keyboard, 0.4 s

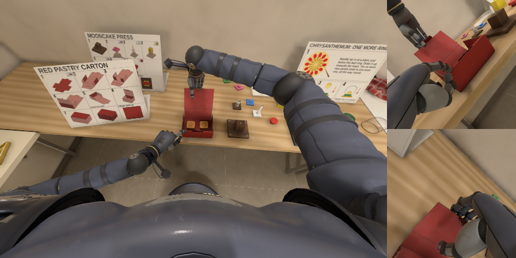R -4 477 486, -1 97 -24, 4 24 97, 47, tips 15 16 124, 21 78 125, 4 78 125, -12 78 122, -27 80 109. L -84 579 260, 24 90 37, -48 44 -76, 0, tips 32 -78 95, 29 -115 119, 5 -40 64, -10 -38 59, -22 -38 55. Base. Camera 615, 0 87 50, 100 0 0

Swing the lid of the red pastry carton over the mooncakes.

R> a3 r19 s77 k3 q1 x1 index -1 1 0 L> index 0 3 1
